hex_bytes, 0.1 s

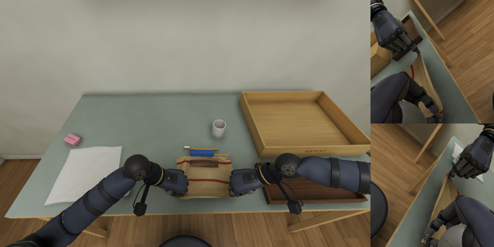R 187 610 189, -2 100 0, -100 -2 -2, 0, tips 15 42 123, 17 56 125, 7 45 63, -10 43 56, -22 42 51. L -27 609 189, 2 100 0, -100 2 -2, 0, tips 15 -40 123, 16 -55 124, 7 -45 63, -10 -43 56, -22 -42 51. Base. Head 0 49. Camera 674, 0 75 66, 100 0 0

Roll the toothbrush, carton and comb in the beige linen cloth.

8067FB7FF800800800FFF800800800800800800800800800800800800800800800800800800800800800FFF800800800800800800800800800800800800800800800800800800800800
